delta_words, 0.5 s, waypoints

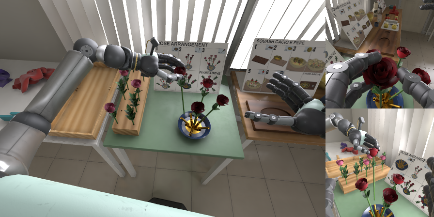R 288 332 286, -73 7 68, 67 -14 73, 126, tips 0 -75 145, 23 74 147, 0 74 147, -23 74 147. L 57 379 460, 94 32 8, 9 -1 -100, 44, tips 0 33 145, 23 -7 147, 0 -29 147, -23 -15 147. Base. Camera 739, 0 80 60, 100 0 0

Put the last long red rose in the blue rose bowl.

R right 0 tipaway 0 L right 26 down 17 near 2 tipnear 1 cw 4 tipright 2 close 15t500494499i500499500m500504499r500505498
